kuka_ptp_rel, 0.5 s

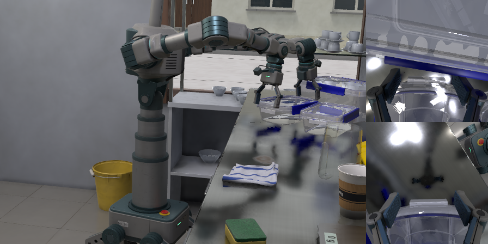R joints 116 9 -116 79 -66 87 -4, 522 -45 81, -9 -20 -97, -91 41 0, 84. L joints 102 27 -96 68 -96 94 -72, 641 220 82, 9 21 -97, 92 -40 0, 82. Torso joints 287. Base. Camera 990 -2079 501, -36 90 -24, 93 38 3

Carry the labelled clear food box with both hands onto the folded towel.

R: PTP_REL {A1 -1.88, A2 -1.40, A3 -0.30, A4 -1.69, A5 -0.89, A6 -1.19, A7 0.01}
R: GRIP(69.9)
L: PTP_REL {A1 -1.38, A2 -0.27, A3 -0.36, A4 1.00, A5 -0.58, A6 -1.06, A7 1.56}
L: GRIP(70.5)
